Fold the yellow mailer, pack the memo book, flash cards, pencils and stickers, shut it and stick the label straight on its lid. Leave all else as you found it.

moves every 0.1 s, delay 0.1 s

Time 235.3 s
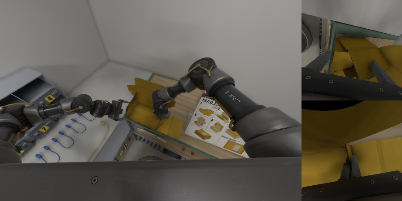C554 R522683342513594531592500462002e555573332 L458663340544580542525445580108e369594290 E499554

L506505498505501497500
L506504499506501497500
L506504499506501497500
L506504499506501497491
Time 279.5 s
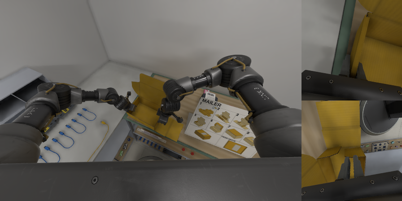C554 R519661320488599508460502408010e581569331 L465685361520590539589500454010e399590316 E499554

R515501492499520504500
R515501493500519504500
R515502492500519504503
R514502492500519503497
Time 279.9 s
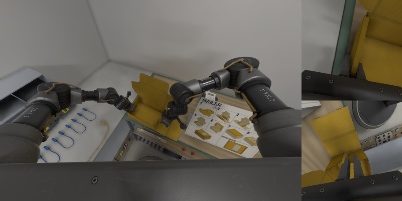C554 R525661317485598511438499422013e589571330 L465685361520590539589500455010e399589317 E499554

R514502493499520503500
R514501493499519503500
R514501493499519504500 L499501500500500499500
R515501493500519504495
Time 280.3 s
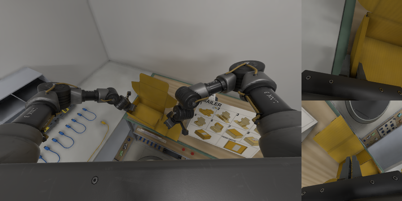C555 R530661314483598514419495441004e595573327 L465685361520590539589499454010e399589316 E499554

R514502493500520504500 L499502500500500499508
R514502492500520503500 L499502500500499499500
R514502492499519503500 L499502500499499498500
R515503492500519504500
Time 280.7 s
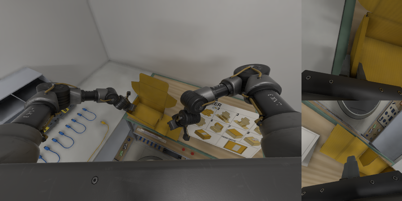C554 R536662311483597518407490465000e599575325 L465685361522590538589498455010e398590316 E499554

R516507492501519506500e523510487 L499501500499500498500
R517511490501518508500
R518513490502518509500 L499502500499500498500
R518513490502517509500
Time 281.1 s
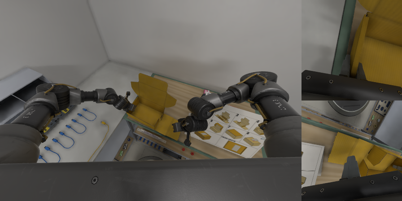C555 R543666307479595524402481489000e611582317 L465686361523590537589496455010e398590315 E499554

R518512490503517510500 L499502501499500498500
R518512490502517510500
R519512489502518510500 L500502501499500498500
R518512489503518509500 L500502500500500498500
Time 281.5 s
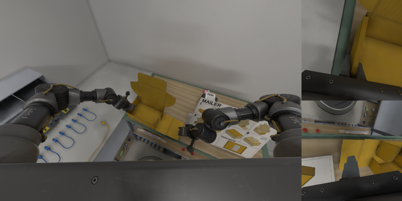C555 R549671304474592531405471508000e627590303 L464686361525590536589494455010e397590315 E499554

R519512490503518509500
R520511492503517508500 L499501500500500498500
R515507497503511506500
R506502500
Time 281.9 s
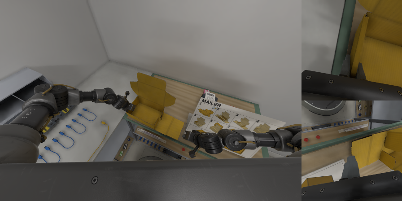C554 R557676299473588540413460530000e643600270 L464686361526590536589492455010e396590315 E499554

hold
L500502501
L500501501500500499500
hold
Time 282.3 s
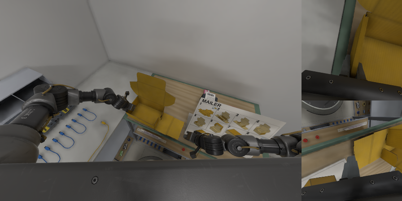C555 R557676300472587541414459530000e644600268 L464686361527590536589492455010e396590315 E499554

hold
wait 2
R499499499
hold
hold
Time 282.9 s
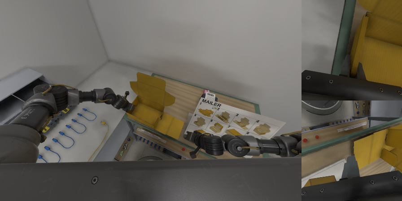C555 R557676299472587541414458529000e644600267 L464686361527590535589491455010e396590315 E499554

hold
R499507501500501500500
R499513501500502500500
R499518501
R499517501500502500500
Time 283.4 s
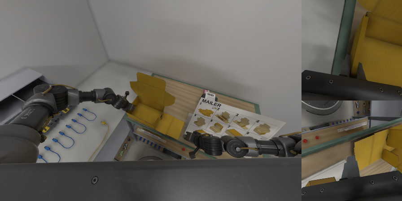C555 R557679300473587542414458531000e643603266 L464686361527590535589491455010e396590315 E499554

R499518501
R498517501
R496517502500501500500
R493515503
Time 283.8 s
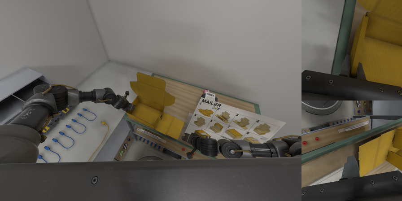C555 R556686300473587542415458532000e640608265 L464686361527590535589491455010e396590315 E499554

R490510505
R489503507
R491497507 L500502501501499500500
R494494504 L501502501501499501500
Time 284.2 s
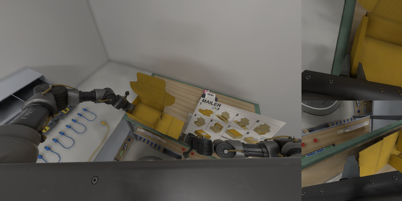C555 R552689302474587542415458533000e637611267 L464686361527590536589491455010e396590315 E499554

R496492502 L501503500501500502500
R496491503 L502503500501500502500
R495489504499500500500 L502504500501500502500
R494488504497500501500 L502504500501500502500
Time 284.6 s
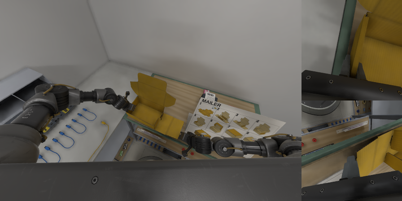C554 R551686303474587542415459533000e637610270 L464686361523590537589495455010e398590316 E499554

R494487504496500501500e498488527 L502505500501500502500
R495488503495500501500 L502505500501500501500
R495488503496500500500 L502505500501500501500
R495489503496500499500 L502505500501500501500
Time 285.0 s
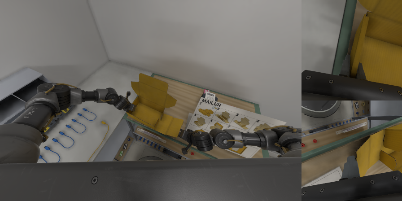C554 R549680304473589538416460535000e636605279 L464686361521590539589499455010e399590316 E499554

R495489504496500499500 L502505500501500501500
R495489505496500499500 L502505500501500501500
R495489505496501499500
R495489505496501499500
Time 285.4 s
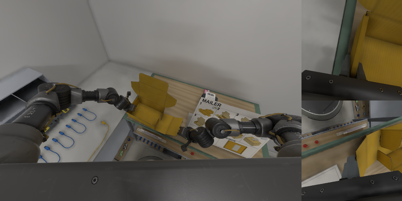C554 R548676305475591534415462537000e630600292 L464686361520590539589500455010e400590317 E499554

R495490505496500499500
R495491505497500498500
R494491505
R493491505498501498500
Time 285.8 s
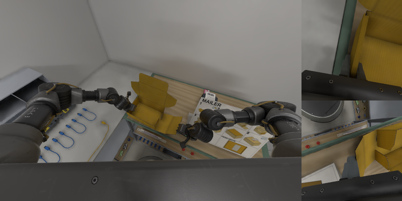C554 R546672306476592530415465539000e623595303 L464686361519590539589500455010e400590317 E499554

R493491505497500498500
R493491505497500498500
R493491505497500499500
R494491505498501499500
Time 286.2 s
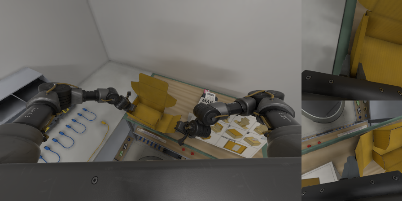C554 R543668308478594528414468541000e615590312 L464686361519590538589500455010e400590317 E499554

R496494504
R498497503499500499500
hold
R500501501
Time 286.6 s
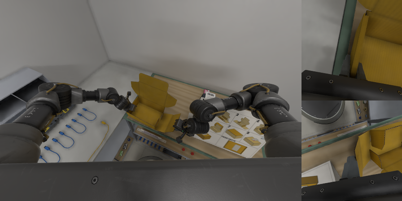C554 R542666309479594526414469542000e612587315 L464686361519590538589500455010e400590317 E499554

hold
R499501502
R496500503501500501500 L502505500
R493500504
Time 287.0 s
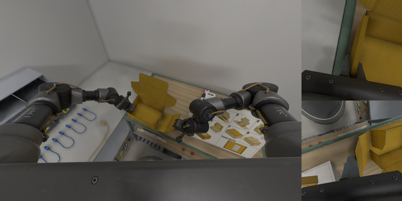C554 R541666309479594526414469542000e612588315 L464686361519590538589500455010e400590317 E499554

R492501504501499501500 L502506501
R492501504500499501500
R493500504500500502500 L502507501
R493500504501500502500
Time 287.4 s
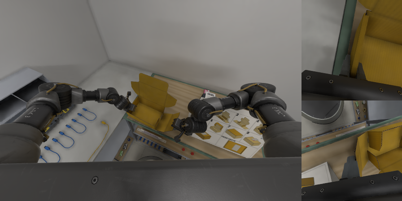C554 R539666310477594527415467541000e611589316 L464686361519590538589500455010e400590317 E499554

R493500505
R494502505501499501500
R495504505
R497507504500500502500
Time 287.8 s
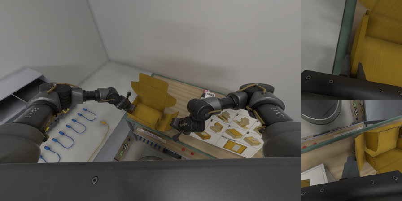C554 R537666311476593528415466540000e610590316 L464686361519591538589500455010e400590317 E499554

R497508505
R497508505501500502500
R497508505
R497508505501500501500
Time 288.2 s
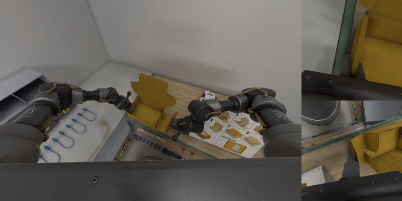C554 R535669312474592529416463539000e613593312 L464686361519591538589500455010e400590317 E499554

R496508504501500501500
R496507503
R497507502500500501500
R498507502500500501500
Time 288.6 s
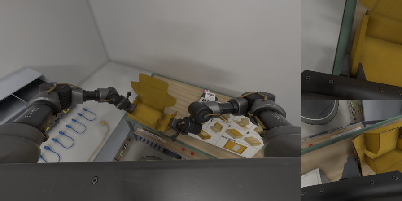C554 R534671313473591530416462539000e614596310 L464686361519591538589500455010e400590317 E499554

R499508503
R499508503500500501500
R498508503
R498508503501500501500
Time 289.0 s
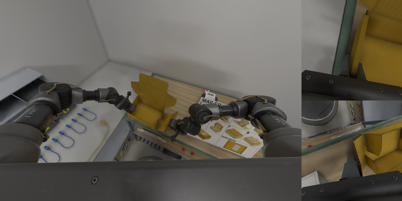C554 R534674314472591530417461539000e615599307 L464686361519591538589500455010e400590317 E499554

R497508503
R497507503
R496504504500499501500
R495503504
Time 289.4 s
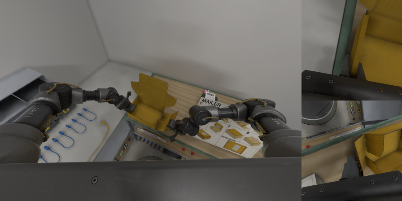C554 R533677314471591531417460539000e616601306 L464686361519591538589500455010e400590317 E499554

R495503504
R495503503
hold
hold
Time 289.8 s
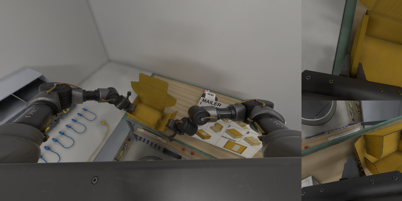C554 R531678315470590531417460538000e615602305 L464686361519591538589500455010e400590317 E499554

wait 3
R501501502
hold
hold
R500501502
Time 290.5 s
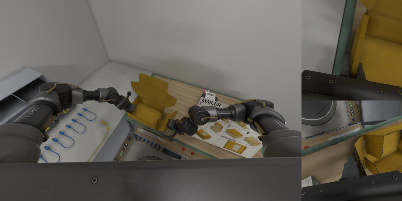C554 R531678316470590531417460538000e615602305 L464686361519591538589500455010e400590317 E499554

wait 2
R499496502499501499500
R498491503499501498500
R497487504
R497488503499500498500
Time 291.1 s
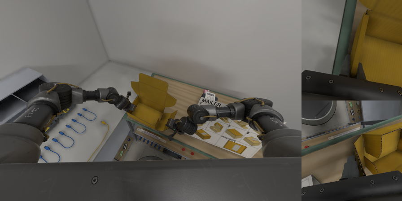C554 R531675316472591530416461539000e612600309 L464686361519591538589500455010e400590317 E499554

R498488503499500498500
R498488503499500497500
R498488503499500497500
R497488504499501497500
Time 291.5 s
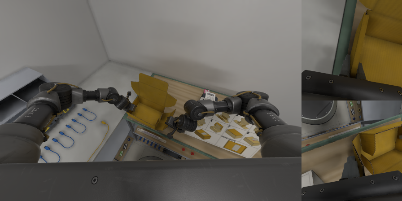C554 R530671317474592530415464539000e607595315 L464686361519591538589500455010e400590317 E499554

R496489505499501497500e480482519
R494490506499501497500e477479520
R493491507499500497500e476478519
R493492507500500497500e476479518
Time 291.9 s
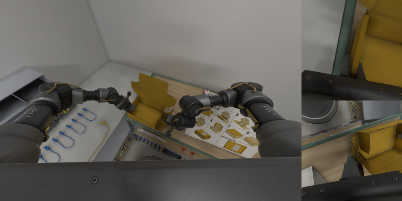C554 R528666318478593529415467541000e599588322 L464687361519591538589500455010e400590317 E499554

R493492508500500497500
R494492507500501496500e476479515
R494491508499501496500e475477514
R493491508500501496500e476476514
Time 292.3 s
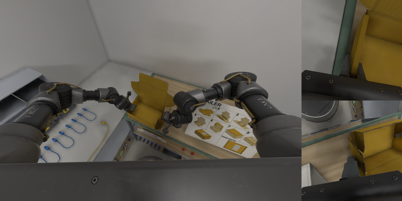C554 R526663320482594529414471541000e589580328 L464687361519591538589500455010e400590317 E499554

R493494508e479480510
R492495508500500498500
R492496508499500497500e481484507
R491496509500501497514e480483507
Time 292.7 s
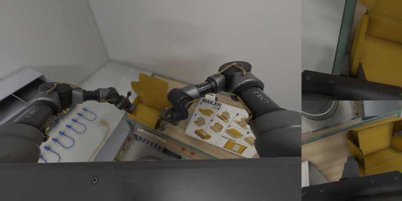C554 R524660323486595529413474541000e584574331 L464686361519591538589500455010e400590317 E499554

R491497509500501497506e479483506
R491498509500501498507
R492498509500500498500e485489504
R492497509500500497516
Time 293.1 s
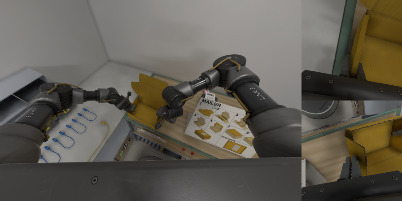C554 R520659326490595529412477543002e575568333 L464687361519591538589500455010e401590317 E499554

R493498509500500496500
R493499508500501496515e479488502
R494501509500501496500
R494501509500501495509e476487501
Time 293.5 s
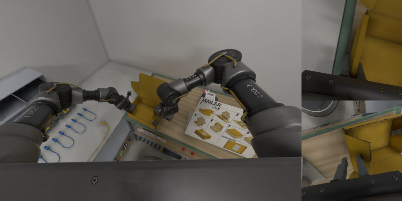C554 R517658329494595529412481543031e569564334 L464686361519591538589500455010e400590317 E499554

R496502508500501495500
R496503507501501495509
R497505505501502495500e482498500
R497505506501502496500e481496499
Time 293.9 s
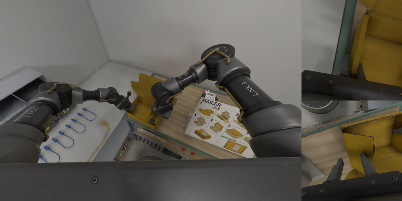C554 R515659331501595530411488544049e559561334 L464686361519591538589500455010e400590317 E499554

hold
R499503503500500499500
hold
hold
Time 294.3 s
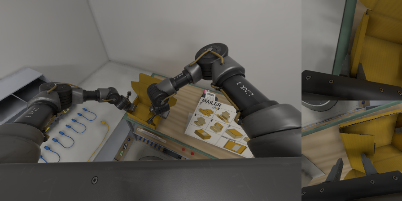C554 R515660332504595530411490545049e556560333 L464686361519591538589500455010e400590317 E499554

hold
R500505503500501498504
R499509505500501496509
R499512506500501495500
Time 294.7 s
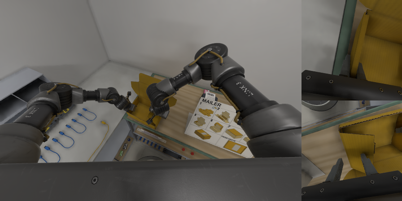C554 R514660332505595530411490545049e556560334 L464686361519591538589501455010e400590317 E499554

R499512506500501495513
R498512506500501495500
R498512506500502495504
R498513506501502495500
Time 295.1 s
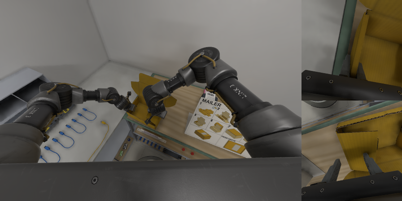C554 R514665334512594530411497546066e549564332 L464686361519591538589500455010e400590317 E499554

R499513507501502496497
R500513505501501497500
R502512504502500498500
R503513502502500498497
